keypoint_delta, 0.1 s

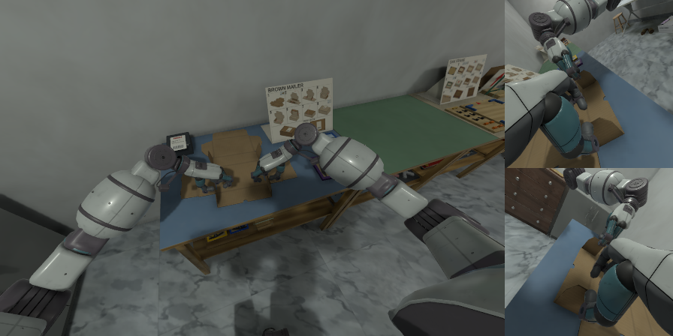R 57 577 440, -16 99 -4, -96 -17 -22, 15, tips 24 36 127, 25 89 135, 8 55 93. L -138 575 396, 18 98 4, -96 18 -21, 15, tips 24 -36 128, 25 -89 135, 9 -54 93. Base. Head -13 48. Camera 646, 0 75 66, 100 0 0

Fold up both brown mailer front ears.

R496515500467498490461484489t500495505m500500500 L505514501532498507537484509t500505505i500500499m500500500 B500500500 E500500
